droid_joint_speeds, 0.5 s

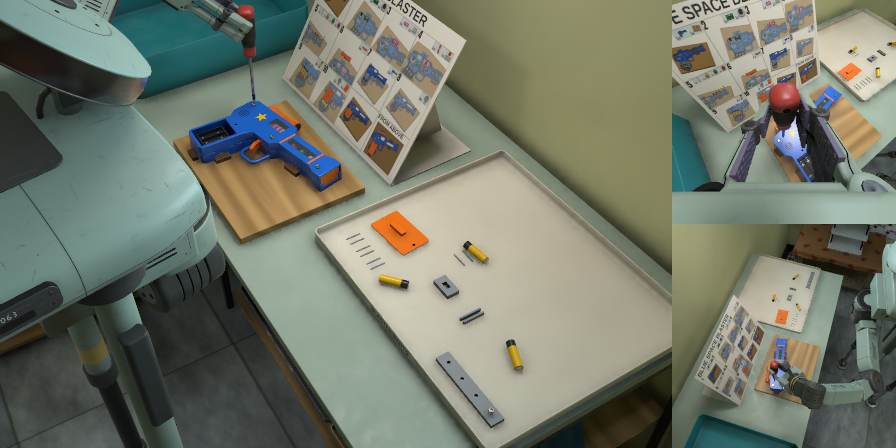R joints -97 87 51 78 57 98 48, 602 383 254, 56 -53 -63, -68 -73 1, 33. Torso joints 555. Base. Camera -41 -734 1004, 43 56 -71, 78 -62 -3

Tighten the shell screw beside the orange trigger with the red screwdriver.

[-0.63, 0.07, 0.06, 1.38, 0.72, -0.86, -1.84, 1.00, 0.002, 0.000, 0.000, 0.000]
